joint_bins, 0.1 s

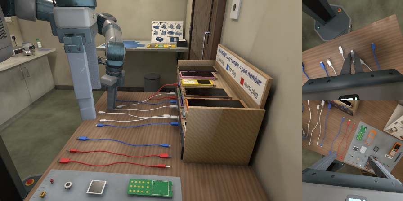R joints -37 124 32 126 -73 67 -127, 465 -355 253, 0 0 -100, 0 -100 0, 128. L joints 76 18 -101 104 82 -84 -121, 478 37 14, -15 9 -98, 47 88 1, 11. Torso joints 755. Camera 524 -717 416, 16 88 -45, 98 -18 0

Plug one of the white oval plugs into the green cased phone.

128 128 128 128 128 128 128 255 129 129 131 129 131 127 134 0 128
